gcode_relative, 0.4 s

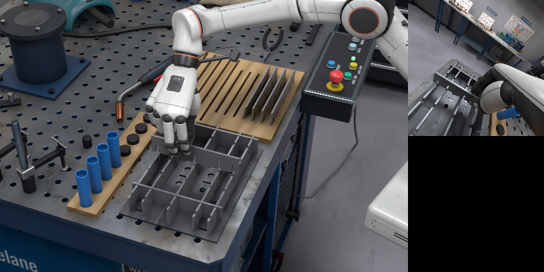R 610 335 107, -7 3 -100, -29 96 4, 0, tips 22 57 176, 33 77 178, 9 77 178, -14 61 80, -31 59 72. Base. Camera -189 1246 1129, 49 -60 -63, -78 -63 0

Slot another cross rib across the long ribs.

G91 G1 X-0.2 Y0.0 Z-16.1
